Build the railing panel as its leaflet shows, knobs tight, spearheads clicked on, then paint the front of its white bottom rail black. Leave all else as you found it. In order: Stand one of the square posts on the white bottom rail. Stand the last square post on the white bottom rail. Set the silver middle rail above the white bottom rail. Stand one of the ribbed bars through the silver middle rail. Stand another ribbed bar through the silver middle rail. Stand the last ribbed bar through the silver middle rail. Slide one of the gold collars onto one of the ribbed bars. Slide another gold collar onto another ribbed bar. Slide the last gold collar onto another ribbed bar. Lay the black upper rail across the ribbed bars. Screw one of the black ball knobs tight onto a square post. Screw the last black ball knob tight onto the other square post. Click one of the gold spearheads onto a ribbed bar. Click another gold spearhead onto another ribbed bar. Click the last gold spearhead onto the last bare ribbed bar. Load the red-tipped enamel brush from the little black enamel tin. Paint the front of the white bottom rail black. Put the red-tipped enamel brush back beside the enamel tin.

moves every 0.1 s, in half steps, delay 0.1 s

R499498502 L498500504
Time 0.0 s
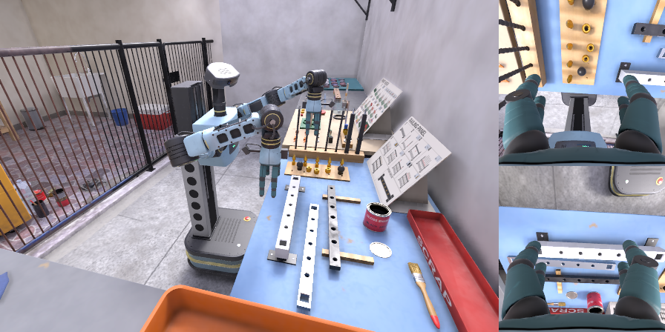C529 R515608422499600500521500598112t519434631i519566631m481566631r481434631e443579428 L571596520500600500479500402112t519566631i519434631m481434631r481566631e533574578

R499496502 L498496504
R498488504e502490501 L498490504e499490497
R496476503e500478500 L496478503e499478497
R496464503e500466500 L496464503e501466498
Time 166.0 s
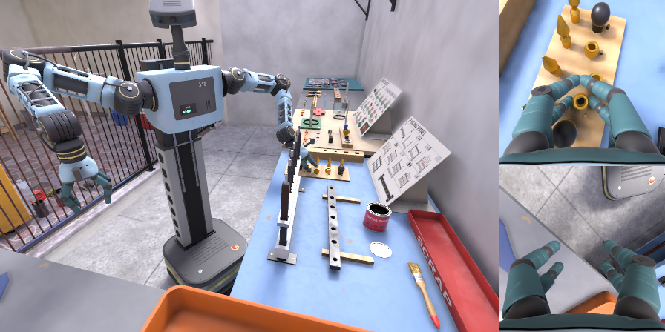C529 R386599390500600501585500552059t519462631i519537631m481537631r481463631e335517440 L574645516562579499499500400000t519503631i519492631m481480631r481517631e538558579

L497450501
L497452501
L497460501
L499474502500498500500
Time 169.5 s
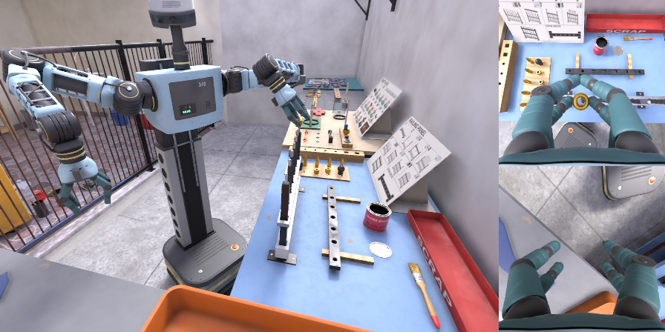C529 R385600390500600501585500552059t519462631i519537631m481537631r481463631e335517441 L546567462560579484474501404000t519503631i519492631m481480631r481517631e549539536

L499500502
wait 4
L500498504
hold
hold
L501512503503500499500e500494500
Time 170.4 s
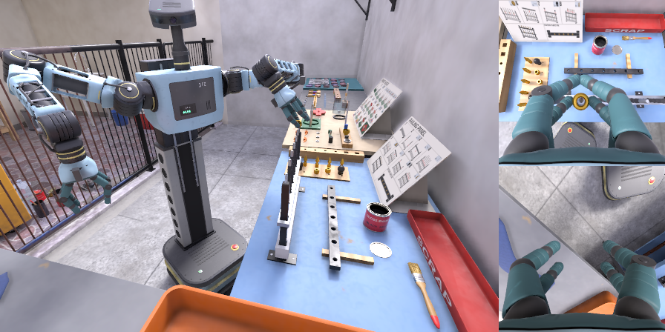C529 R385599390500600501585499552059t519462631i519537631m481537631r481463631e335517441 L546568461559579484473500404000t519503631i519492631m481480631r481517631e549539536

L502528501e498488499
L500544500
L499554502502500496500
L496566505496500485500
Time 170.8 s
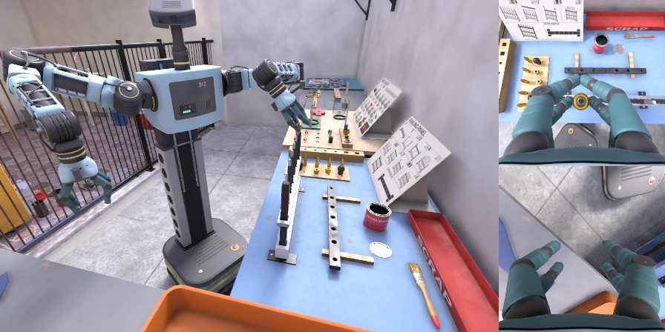C529 R385600390500600501585499552059t519462631i519537631m481537631r481463631e335517441 L546572461560579485474501404000t519503631i519492631m481480631r481517631e549538536

L493576505492500470500
L490584506489500459500e497522474
L486588507487502454500e494512462
L487590505487502458500e493500454
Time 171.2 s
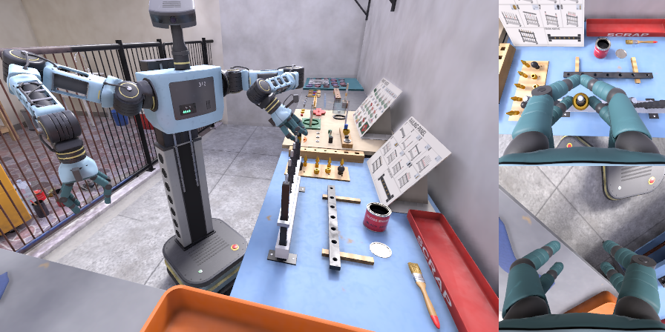C529 R385599390500600501585500552059t519462631i519537631m481537631r481463631e335517441 L545584461571568482474502403000t519503631i519492631m481480631r481517631e549542535

L490590506489502468500e489490448
L495590506494502480500e487486447
L497588505e488500455
L500576504e491510467
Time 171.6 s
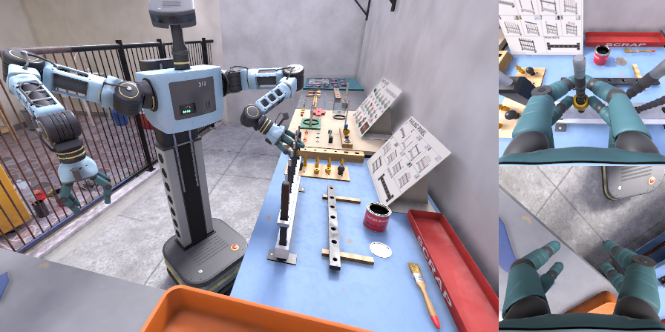C529 R385599390500600501585500552059t519462631i519537631m481537631r481463631e335516441 L544598461582553478474502404000t519503631i519492631m481480631r481517631e548541527

L500558504
L500536504499500502500
hold
hold
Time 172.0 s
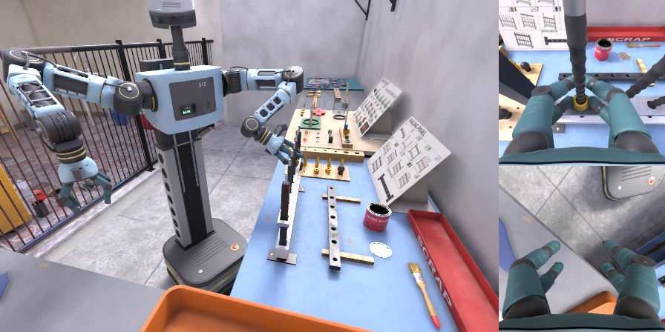C529 R385599390500600501585499552059t519462631i519537631m481537631r481463631e335517441 L544607462582553478473502404000t519503631i519492631m481480631r481517631e546543523

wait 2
Lt500492496i500512494
Lt500499498i500505496m500508497r500493497
Lt500512500i500492499m500500499r500502499
Lt500521500i500484500m500495500r500508500
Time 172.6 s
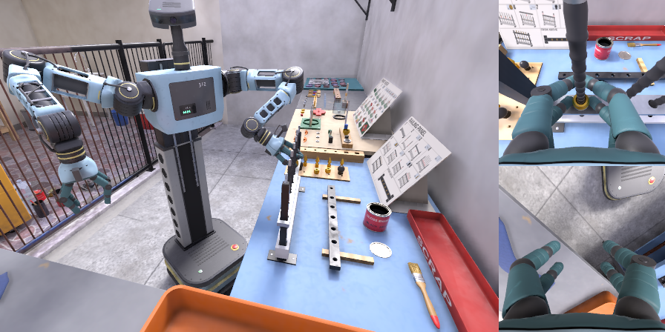C529 R385599390500600501585499552059t519462631i519537631m481537631r481463631e335517441 L544607462582553478473501404000t519504630i519492630m481480631r481518630e546543523

Lt500519501i500483502m500494501r500508501
Li500488501r500507501
Lr500503500
Lm500499500r500501500
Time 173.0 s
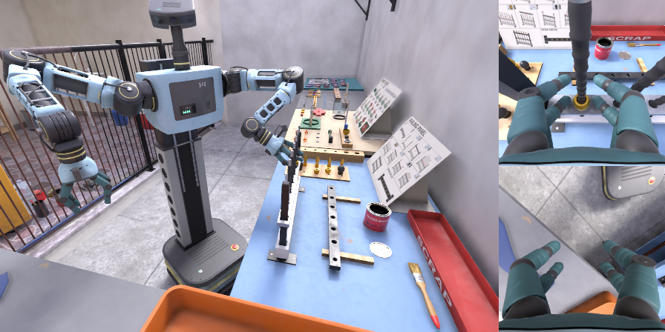C529 R385599390500600501585499552059t519462631i519537631m481537631r481463631e335517441 L544607462582553478473501404032t519524631i519476631m481475631r481525631e546543523

L496500503t500501500
L483500507
L465500512e492492476
L444502524e484484459
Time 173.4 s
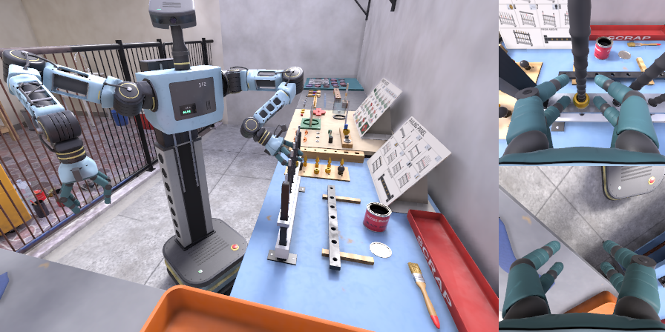C529 R385599390500600501585499552059t519462631i519537631m481537631r481463631e335517441 L543607462582553478473501404035t519525631i519475631m481474631r481526631e546543523

L432508536499498502500e481476451
L442518556502492514500e492486480
L463532578504484529500
L488548603505476545500
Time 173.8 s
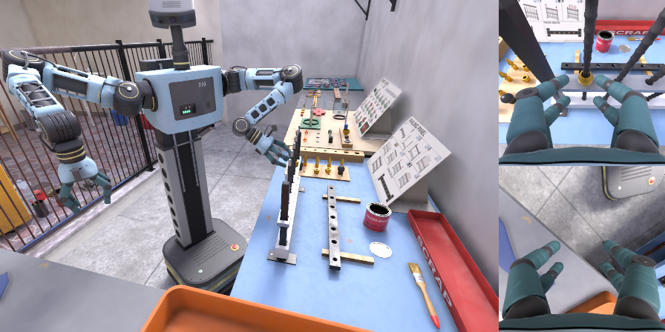C529 R385600390500600501585499552059t519462631i519537631m481537631r481463631e335517441 L534609467581555479475501403035t519526631i519475631m481474631r481526631e544541517

L509560624506470556500
L531564639507466563500e530518692
L549560643507466563500e509520726
L573546639505474549500e478530745
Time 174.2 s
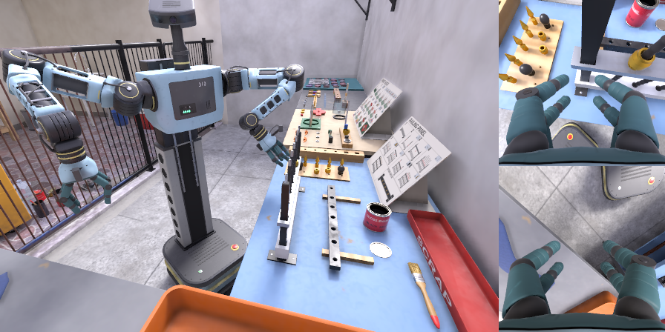C529 R385600390500600501585499552059t519462631i519537631m481537631r481463631e335517441 L535618486563577493490499401035t519526631i519475631m481474631r481526631e549542534

L593532629e447534736
L619518612
L638510592
L651512565501498498500
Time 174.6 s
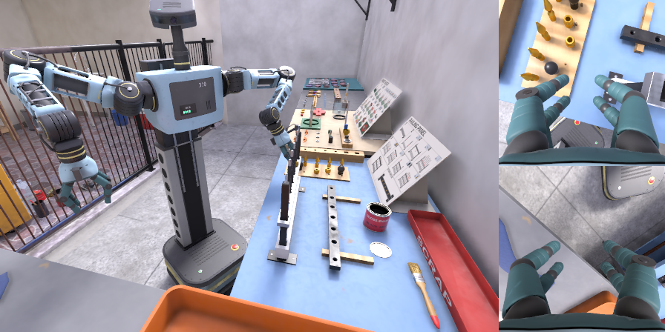C529 R385599390500600501585499552059t519462631i519537631m481537631r481463631e335517441 L550624505549587499499500400035t519526631i519474631m481474631r481526631e544547570

L651518537
L636530516
L614538503
L580542499
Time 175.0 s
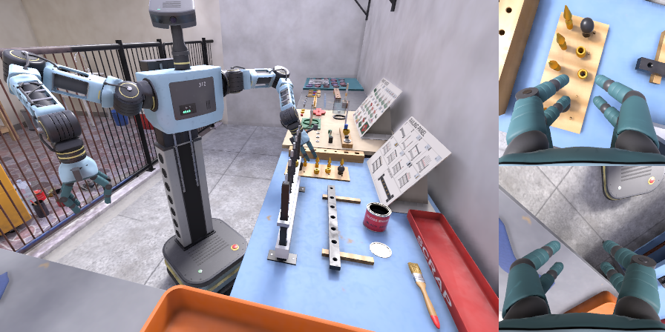C529 R385599390500600501585499552059t519462631i519537631m481537631r481463631e335517440 L572627511549587500499500400035t519526631i519474631m481474631r481526631e538548581

L549542499
L525530499
hold
hold
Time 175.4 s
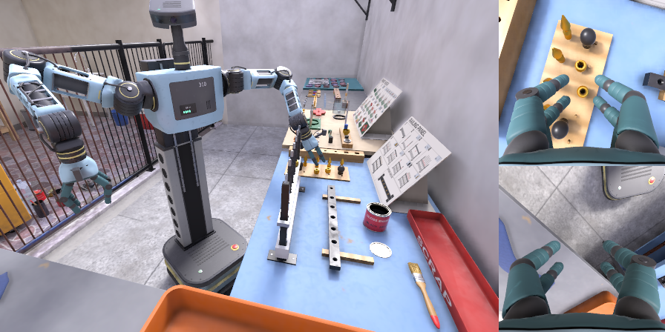C529 R386599390500600501585500552059t519462631i519537631m481537631r481463631e335517441 L580633511550587500499500400035t519526631i519474631m481474631r481526631e541548577

hold
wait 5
L498500499
hold
hold
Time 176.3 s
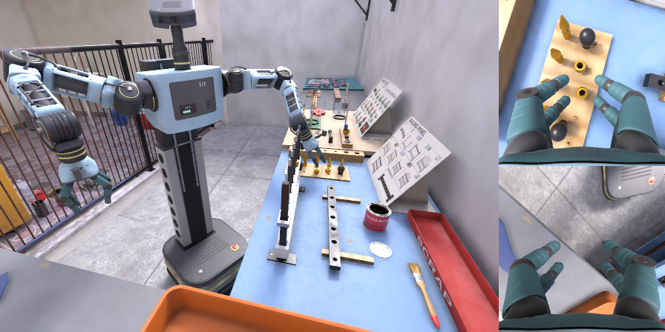C529 R385599390500600501585500552059t519462631i519537631m481537631r481463631e335517441 L581634511550587500499500400035t519526631i519474631m481474631r481526631e541549577

hold
L500512500
L504528500
L507546499
L511556501
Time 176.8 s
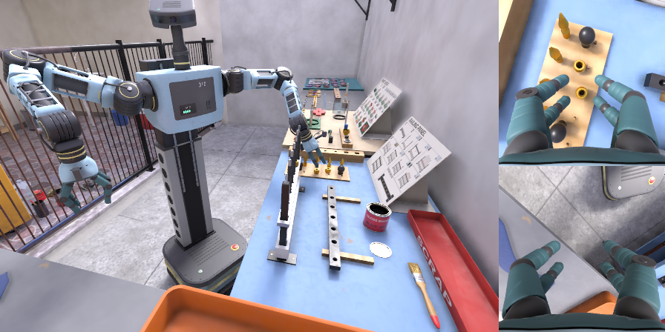C529 R385599390500600501585500552059t519462631i519537631m481537631r481463631e335517441 L581636511550587500499500400035t519526631i519474631m481474631r481526631e542549575

L509554500
L508546502
L504530502
hold
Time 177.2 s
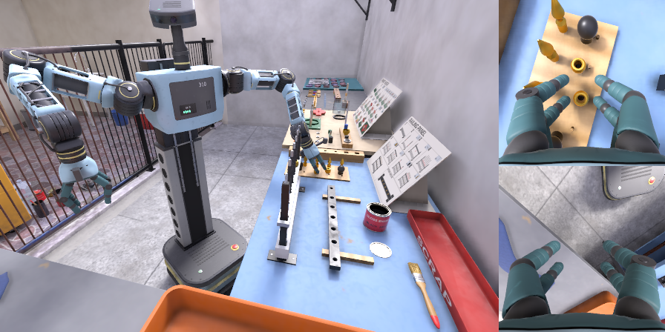C529 R386599390500600501585500552059t519462631i519537631m481537631r481463631e335517441 L583644510550587500499500400035t519526631i519474631m481474631r481526631e544551571

hold
hold
hold
Lt500495500i500505500m500505500r500495500
hold
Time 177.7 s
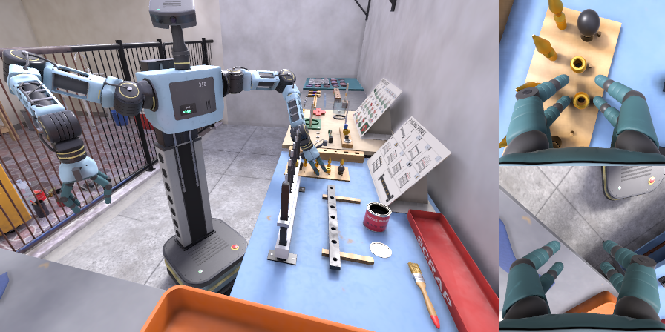C529 R385599390500600501585500552059t519462631i519537631m481537631r481463631e335517441 L583646510550587500499500400035t519526631i519474631m481474631r481526631e544551570

Lt500495500m500505500
Lt500495500i500505500m500505500r500495500
Lt500495500i500504500m500505500r500495500
Lt500495500i500504500m500505500
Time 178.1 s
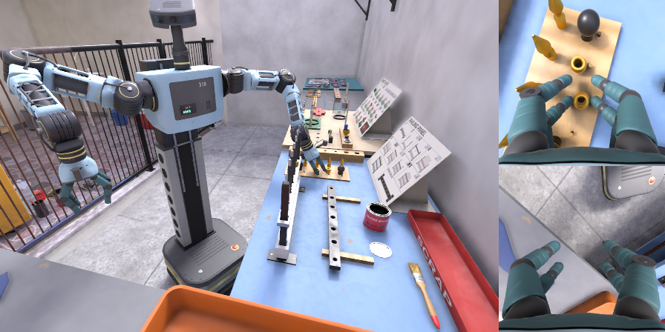C529 R386599390500600501585500552059t519462631i519537631m481537631r481463631e335517441 L583646510550587500499500400024t519520631i519480631m481479631r481521631e544551570

Lt500495500i500504500m500500499r500501500
Lt500495500i500504500m500500499r500501500
Lt500495500i500504500
Lt500495500i500504500
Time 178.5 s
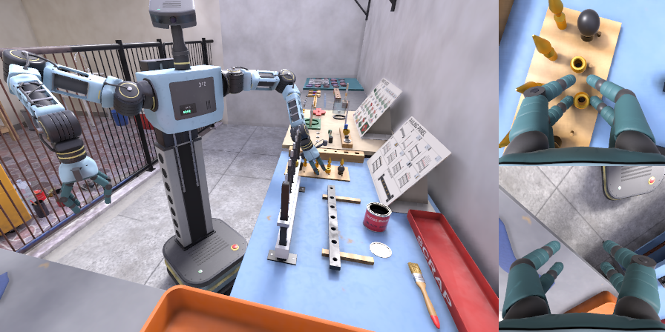C529 R385599390500600501585500552059t519462631i519537631m481537631r481463631e335517441 L583646510550587500499500400014t519514631i519484631m481480631r481520631e544551570

Lt500495500i500504500
Lt500495500i500504500m500500501
Lt500495500i500504500m500500501
Lt500497500i500504500m500500501
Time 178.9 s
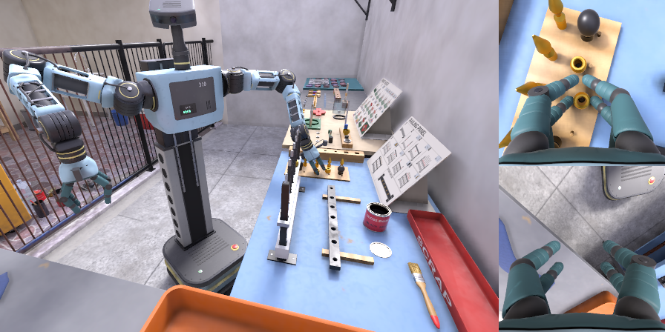C529 R386599390500600501585500552059t519462631i519537631m481537631r481463631e335517441 L583646510550587500499500400002t519507631i519489631m481480631r481521631e544551570

Li500504501m500500499
Lt500498499i500502499m500504499r500497499
Lt500495497i500507496m500509497r500491497
Lt500491496i500511494m500514496r500487496
